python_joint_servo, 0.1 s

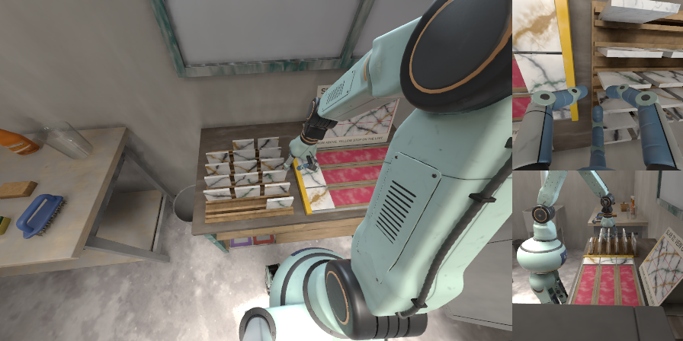R joints 3 18 121 15 38 -78, 405 19 148, 0 16 -99, 46 88 14, 32, tips 0 -26 145, 20 11 145, -20 12 145. Torso joints 322. Base. Head -6 57. Camera 37 203 710, 54 -5 -84, -10 -100 0
arm.servo_j([0.051, 0.321, 2.121, 0.268, 0.660, -1.356])
arm.gripper.move(0.032)
arm.move_thumb(0.000, -0.026, 0.145)
arm.move_index(0.020, 0.011, 0.145)
arm.move_middle(-0.020, 0.012, 0.145)
torso.move(0.322)
base.move(0.000, 0.000, 0.000)
head.move(-0.099, 1.001)

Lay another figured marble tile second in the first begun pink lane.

arm.servo_j([-0.116, 0.318, 2.100, 0.213, 0.655, -0.914])
arm.gripper.move(0.041)
arm.move_thumb(0.000, -0.029, 0.147)
arm.move_index(0.025, 0.014, 0.147)
arm.move_middle(-0.024, 0.014, 0.147)
head.move(-0.096, 1.001)
